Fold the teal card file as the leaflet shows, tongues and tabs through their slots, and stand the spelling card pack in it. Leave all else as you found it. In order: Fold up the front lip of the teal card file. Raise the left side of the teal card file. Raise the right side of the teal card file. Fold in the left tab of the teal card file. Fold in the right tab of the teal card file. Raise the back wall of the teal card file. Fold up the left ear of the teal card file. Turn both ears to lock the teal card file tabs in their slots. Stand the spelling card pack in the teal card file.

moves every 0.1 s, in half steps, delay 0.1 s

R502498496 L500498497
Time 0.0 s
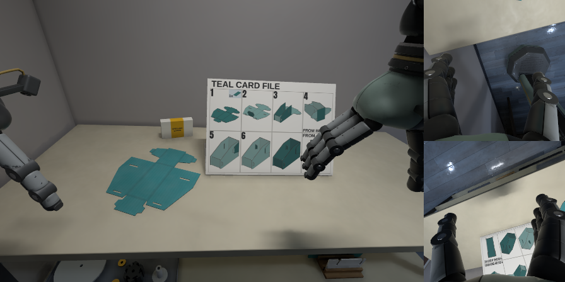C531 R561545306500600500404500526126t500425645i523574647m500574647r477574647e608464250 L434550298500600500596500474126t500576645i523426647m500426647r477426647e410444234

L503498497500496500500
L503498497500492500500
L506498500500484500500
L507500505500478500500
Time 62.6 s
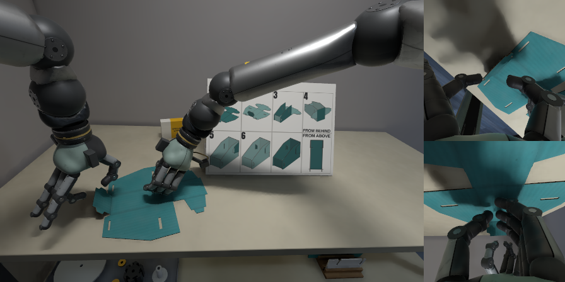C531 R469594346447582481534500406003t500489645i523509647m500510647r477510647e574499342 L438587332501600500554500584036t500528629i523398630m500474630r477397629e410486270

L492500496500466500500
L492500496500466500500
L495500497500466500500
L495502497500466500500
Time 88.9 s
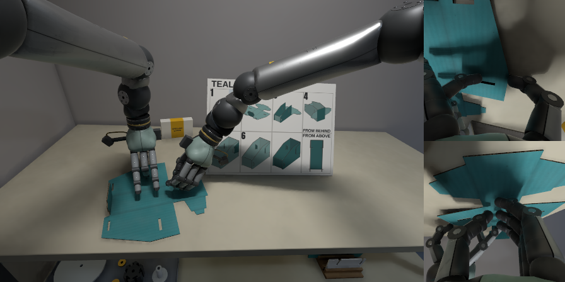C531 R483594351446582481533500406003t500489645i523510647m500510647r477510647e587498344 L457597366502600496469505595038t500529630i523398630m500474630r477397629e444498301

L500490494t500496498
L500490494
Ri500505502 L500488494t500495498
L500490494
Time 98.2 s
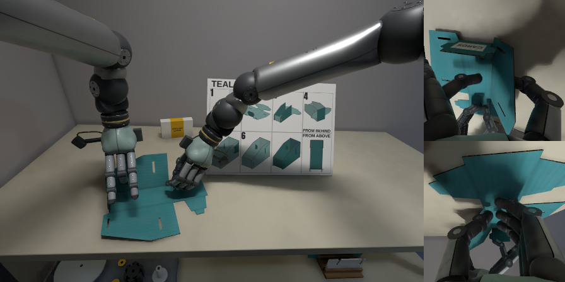C531 R483594350446582481533501406003t500489645i523509647m500510647r477510647e587498344 L450590347506598483469517593036t500528629i523398630m500474630r477397629e431489293

hold
hold
hold
L502502499t500499500
L503504497
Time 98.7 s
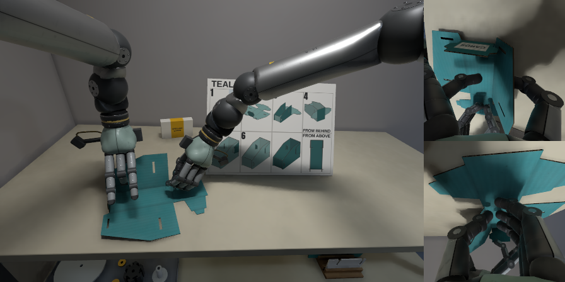C531 R483594350446582481533501406003t500489645i523509647m500510647r477510647e587498344 L451589347506598483469518593036t500528629i523398630m500474630r477397629e431489293

L503504495
L504502492
Ri500508503 L504502492
L504502492
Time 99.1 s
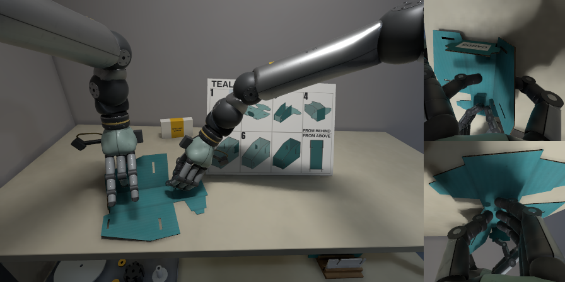C531 R483594350446582481533501406003t500489645i523509647m500510647r477510647e587498344 L451590346506598483469518593037t500528629i523398630m500474630r477397629e430489292

L504500492
L504498492
Ri500507504 L502496493
L502496493
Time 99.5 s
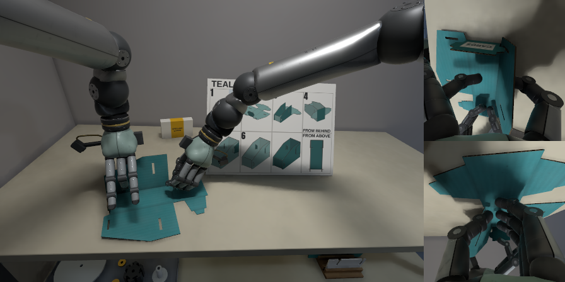C531 R482594351445582481533501406003t500489645i523510646m500510647r477510647e587498344 L452590344506598483469518593037t500528629i523398630m500474630r477397629e429489291

hold
Lt500498500
Ri500507504
hold
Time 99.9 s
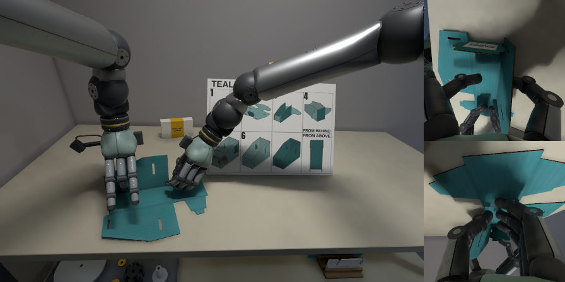C531 R482594350445582481533501406003t500489645i523510646m500510647r477510647e587498344 L452590344506598483469518593036t500528629i523398630m500474630r477397629e428489291

hold
hold
Ri500506505 L502500496
L503500495
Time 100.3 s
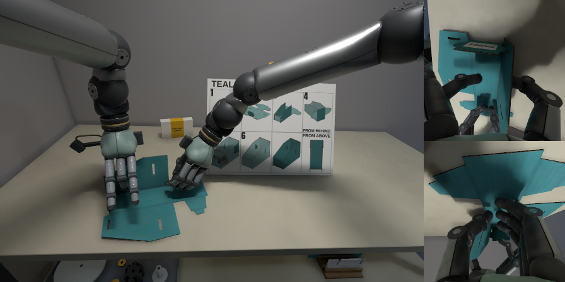C531 R482594350445582481533501406003t500489645i523510646m500510647r477510647e587498344 L452590343506598483469518593036t500527629i523398630m500474630r477397629e429489291

L503498495
Ri500507504 L500498494
L500498494
R502518499 L502500493t500500499
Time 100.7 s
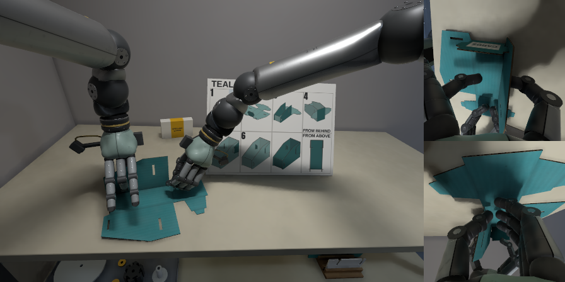C531 R483594350446582481533501406003t500489645i523509647m500510647r477510647e587498344 L452590342506598483469518593036t500527629i523398630m500474630r477397629e428489290

L502500493t500500499
Ri500507503 L502498493
Ri500507503 L502498493
L503498495t500499500
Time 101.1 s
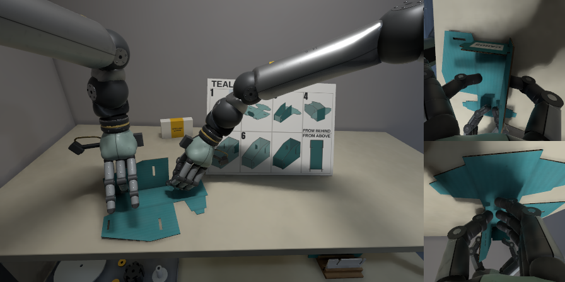C531 R483594351446582481533500406003t500489645i523509647m500510647r477510647e587498344 L453589341506598483469518593036t500528629i523398630m500474630r477397629e427489289

L503498495
Ri500507503 L502498496
L502498496
L500500494
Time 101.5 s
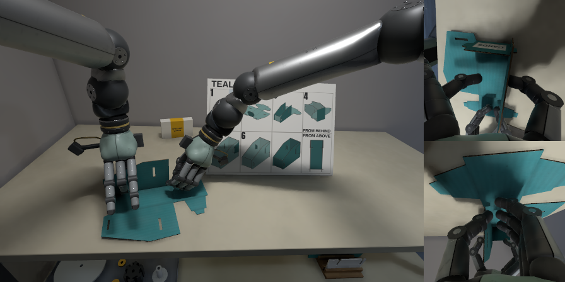C531 R482594351446582481533501406003t500489645i523510647m500510647r477510647e587498344 L453589340506598483469518593036t500528629i523398630m500474630r477397629e426489289

Lt500499500
Ri500506503
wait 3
L500500500
L500500503t500498500
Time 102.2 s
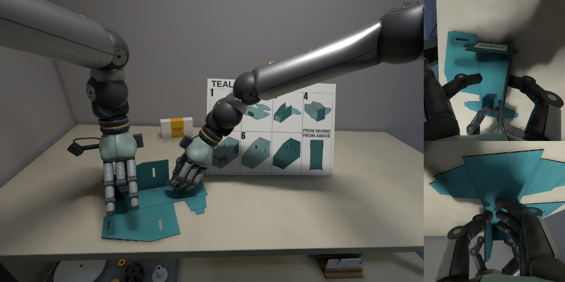C531 R482594351446582481533501406003t500489645i523510647m500510647r477510647e587498344 L453589340506598483469518593037t500528629i523398630m500474630r477397629e426489289

L500500506
L500500506
Ri500505503 L498500504
L498500504
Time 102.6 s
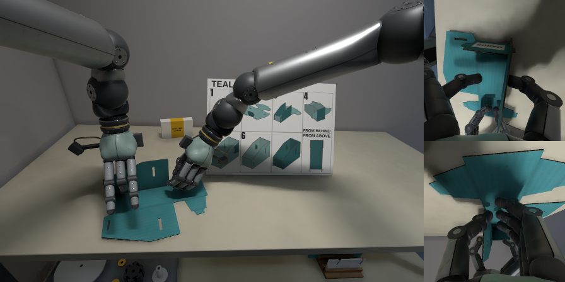C531 R482594351446582481533501406003t500489645i523510647m500510647r477510647e587498344 L453589341506598483469518593036t500527629i523398630m500474630r477397629e427489289

L500502503
hold
L500500500
Lt500500499
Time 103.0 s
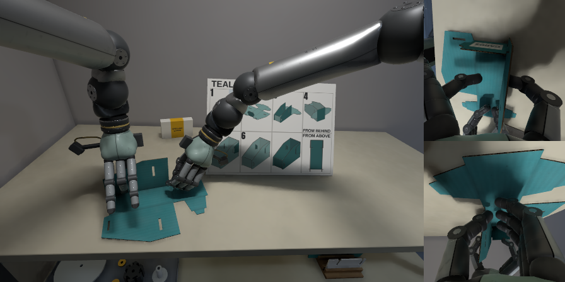C531 R482594351446582481533501406003t500489645i523510646m500510647r477510647e587498344 L452590341506598483469518593035t500527629i523398630m500474630r477397629e427489290

hold
hold
hold
hold
hold
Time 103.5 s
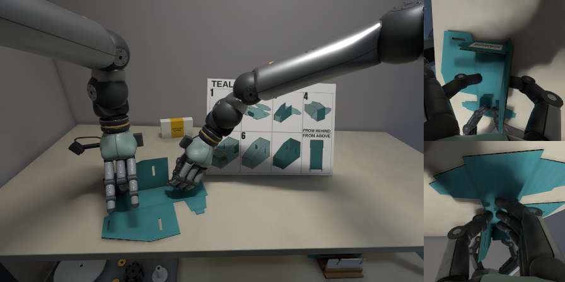C531 R482594351446582481533501406003t500489645i523510646m500510647r477510647e587498344 L452590342506598483469518593036t500527629i523398630m500474630r477397629e427489290

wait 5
Lt500500501
hold
hold
Ri500505503
hold
Lt500500499
hold
Lt500499499
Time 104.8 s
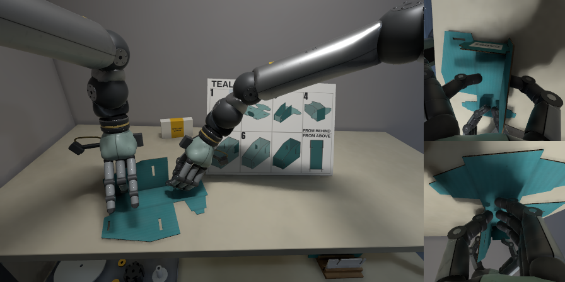C531 R482594351446582481533501406003t500489645i523510646m500510647r477510647e587498344 L452590342506598483469518593037t500528629i523398630m500474630r477397629e427489290

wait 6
Ri500504504
hold
hold
Ri500505503 Lt500498500
hold
hold
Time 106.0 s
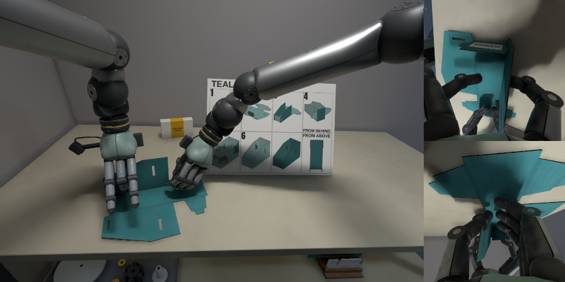C531 R483594350446582481533500406003t500489645i523509647m500510647r477510647e587498344 L452590342506598483469518593036t500528629i523398630m500474630r477397629e427489290

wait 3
Ri500506502
Lt500500501
Lt500501500
hold
hold
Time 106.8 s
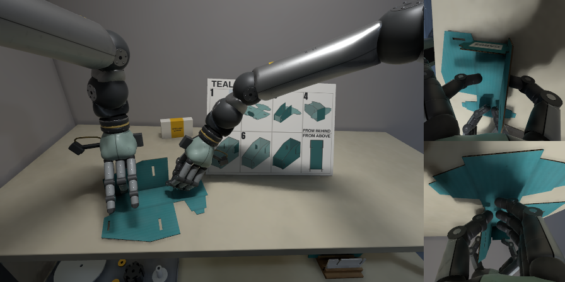C531 R482594351446582481533500406003t500489645i523510646m500510647r477510647e587498344 L452590342506598483469518593036t500528629i523398630m500474630r477397629e427489290

Ri500505503
hold
R503518497 Lt500499499
hold
Ri500505504
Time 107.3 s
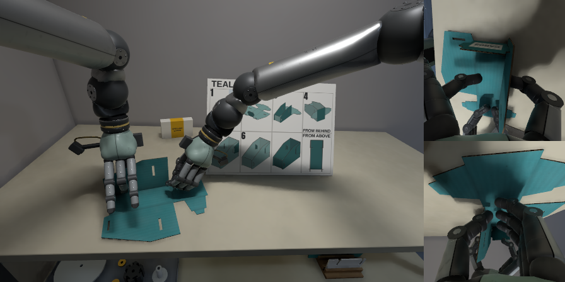C531 R482594350445582481533501406003t500489645i523510646m500510647r477510647e587498344 L452590342506598483469518593036t500528629i523398630m500474630r477397629e427489290

Lt500499500
hold
hold
hold
Lt500499500
hold
hold
hold
Ri500506504 Lt500499500
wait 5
Ri500507504
hold
hold
hold
hold
L500500503
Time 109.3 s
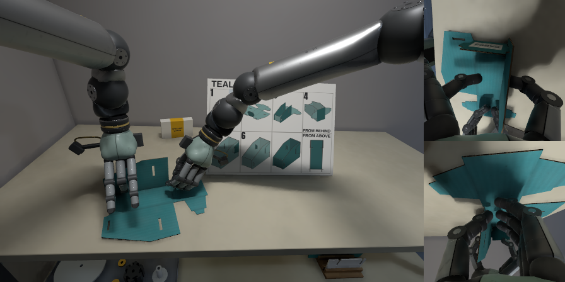C531 R482594350446582481533500406003t500489645i523509647m500510647r477510647e587498344 L452590342506598483469518593036t500527629i523398630m500474630r477397629e427489290

Ri500507503 L498500507
L496502514
L494502518
L494502518
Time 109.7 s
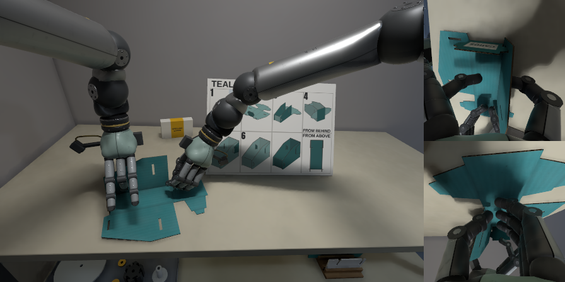C531 R482594350446582481533501406003t500489645i523509646m500510647r477510647e586498344 L452590344506598483469518593036t500527629i523398630m500474630r477397629e428489291

L494502521
L492500522
L495498522t500501500
Ri500507504 L494498521
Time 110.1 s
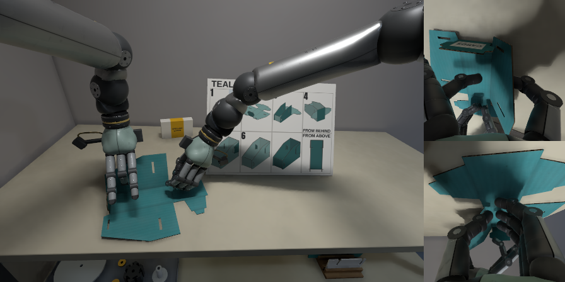C531 R482594350446582481533501406003t500489645i523510646m500510647r477510647e586498344 L450590349506598483469518593036t500527629i523398630m500474630r477397629e433490294

L494498521
L493492519
L494486518
L494482515
